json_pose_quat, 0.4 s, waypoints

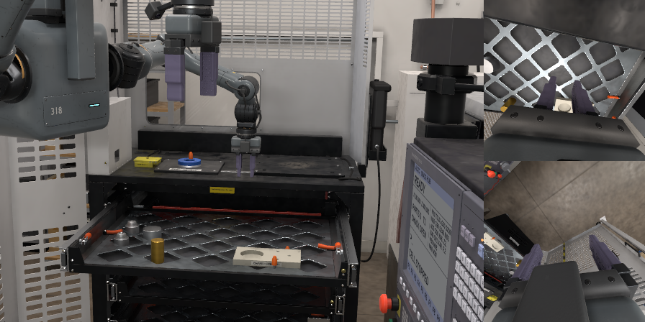R 579 -275 1628, 0 0 -100, 0 -100 0, 94. L 210 686 1258, 0 0 -100, 93 36 0, 33. Base. Camera 1120 -1177 1726, -44 88 -20, 89 45 2
{"right": {"position": [0.579, -0.275, 1.628], "rotation": [0.000, -1.000, 0.000, -0.001], "gripper": 0.094}, "left": {"position": [0.210, 0.686, 1.258], "rotation": [0.000, 0.568, 0.823, 0.000], "gripper": 0.033}, "base": [0.000, 0.000, 0.000]}

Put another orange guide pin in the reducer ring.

{"right": {"position": [0.579, -0.276, 1.628]}, "left": {"position": [0.328, 0.620, 1.192], "rotation": [0.001, 0.568, 0.823, 0.001]}}
